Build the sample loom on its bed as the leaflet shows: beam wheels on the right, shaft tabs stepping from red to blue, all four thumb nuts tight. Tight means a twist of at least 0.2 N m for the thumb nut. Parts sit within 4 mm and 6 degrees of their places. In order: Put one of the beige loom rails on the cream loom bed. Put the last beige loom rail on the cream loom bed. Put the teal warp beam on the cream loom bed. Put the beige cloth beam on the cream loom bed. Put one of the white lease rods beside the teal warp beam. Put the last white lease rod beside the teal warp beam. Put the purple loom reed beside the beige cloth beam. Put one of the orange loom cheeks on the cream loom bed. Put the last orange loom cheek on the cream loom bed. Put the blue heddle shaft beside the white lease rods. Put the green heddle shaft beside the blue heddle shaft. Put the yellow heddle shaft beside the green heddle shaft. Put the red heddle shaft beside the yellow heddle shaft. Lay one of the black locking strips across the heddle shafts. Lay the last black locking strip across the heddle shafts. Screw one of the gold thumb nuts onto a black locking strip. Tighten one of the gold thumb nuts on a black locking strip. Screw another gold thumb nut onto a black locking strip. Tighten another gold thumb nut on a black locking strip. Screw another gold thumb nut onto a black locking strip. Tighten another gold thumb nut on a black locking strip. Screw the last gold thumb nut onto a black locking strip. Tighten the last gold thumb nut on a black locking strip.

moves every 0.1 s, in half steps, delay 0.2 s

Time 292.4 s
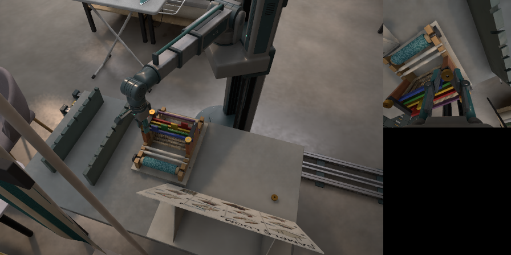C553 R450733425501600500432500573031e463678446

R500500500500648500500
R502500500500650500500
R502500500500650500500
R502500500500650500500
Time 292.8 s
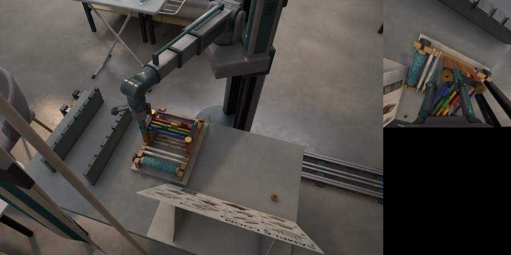C553 R449733425500600500493500600025e463678447

R502500498500652500500
R502500498500652500500
R500500500500652500500
R500500500500650500500
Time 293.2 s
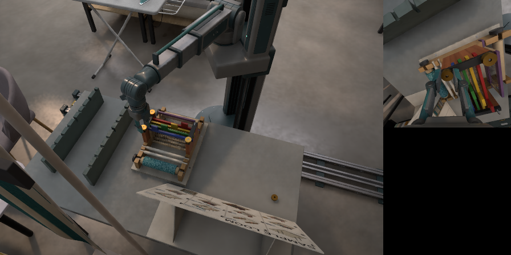C553 R448733425500600499573500568025e463678447

R500500500500650500500
R500500498500652500500
R500500498500652500500
R500500498500652500500
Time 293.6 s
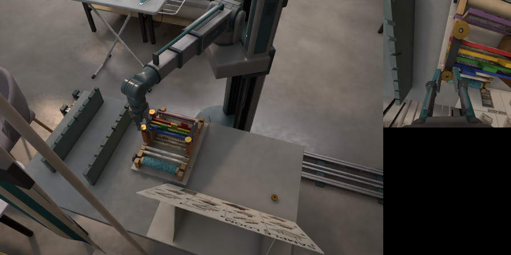C553 R448733426500600500599500485025e463678447

R500500498500650500500
R500500498500650500500
R500500500500652500500
R500500500500652500500
